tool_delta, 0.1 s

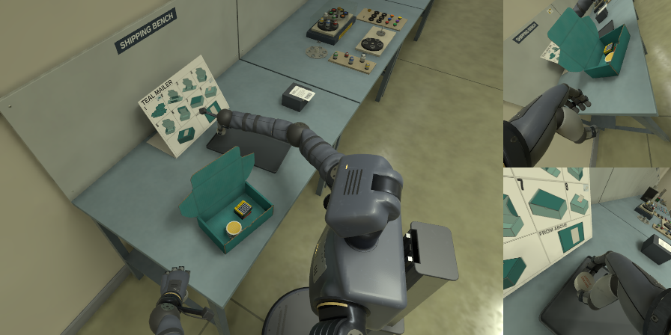R -151 1098 1127, -25 97 6, 24 0 97, 34, tips 16 24 124, 24 73 125, 6 73 125, -9 40 60, -21 40 54. L -216 1019 356, -10 98 17, -3 16 -99, 40, tips 14 -19 124, 21 -74 126, 4 -74 125, -13 -75 121, -27 -77 109. Base. Camera 1152, -1 77 63, 100 1 0

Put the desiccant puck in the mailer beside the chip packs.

R507500475500500500486t501515496i499491498m500492498r499501497l500501498 L500500500500500500499t500500500i500501500m500501500r500500500l500500500
